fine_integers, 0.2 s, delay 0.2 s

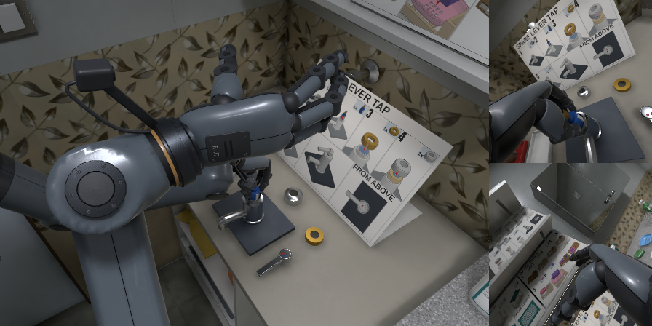R 536 75 579, 57 82 7, 82 -57 2, 96, tips 17 -13 122, 29 106 123, 6 107 125, -18 107 121. L 576 286 120, -2 -1 -100, -84 -54 3, 22, tips 16 -26 123, 25 -65 125, 6 -65 124, -14 -43 56. Camera 409 -247 780, 18 67 -72, 96 -26 0
53601,7533,57945,-15650,-8414,-17038,9600,1685,-1261,12197,2906,10595,12350,560,10687,12460,-1797,10678,12108,57625,28589,12048,27403,-14892,-174,2217,1640,-2629,12332,2514,-6493,12473,560,-6498,12401,-1357,-4294,5615

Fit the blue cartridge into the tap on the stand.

53590,7527,57947,-15639,-8428,-17027,9600,1683,-1259,12197,2905,10593,12350,560,10686,12460,-1797,10676,12109,57604,28602,11750,27310,-14841,-276,760,1870,-4166,11942,2415,-5604,12180,560,-5857,12125,-1347,-4298,5606
